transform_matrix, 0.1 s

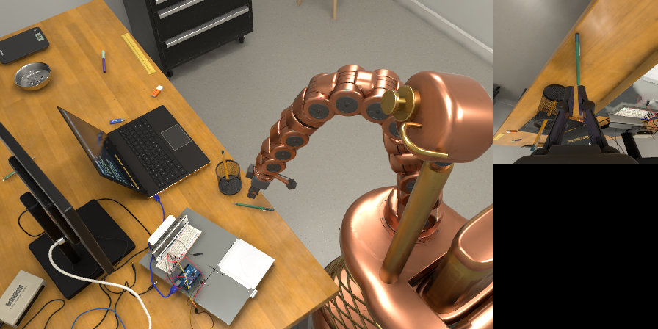R 406 328 84, 23 22 -95, -69 72 0, 7. Camera -317 737 1356, 52 -29 -80, -55 -83 -6
matrix: -0.685 -0.691 0.231 0.406 -0.654 0.723 0.223 0.328 -0.321 0.001 -0.947 0.084; gripper: 0.007

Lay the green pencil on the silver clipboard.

gripper: 0.000
